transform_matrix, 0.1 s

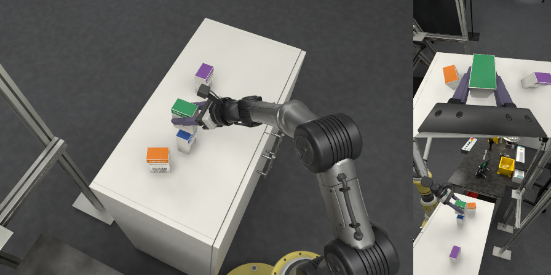R 464 -260 963, 80 0 -59, 0 -100 0, 39. Camera 173 192 1755, 21 -46 -86, -90 -43 0
matrix: 0.593 -0.004 0.805 0.464 -0.004 -1.000 -0.001 -0.260 0.805 -0.003 -0.593 0.963; gripper: 0.039

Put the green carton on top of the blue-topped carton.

matrix: 0.593 -0.004 0.805 0.465 -0.004 -1.000 -0.002 -0.260 0.805 -0.003 -0.593 0.963; gripper: 0.037
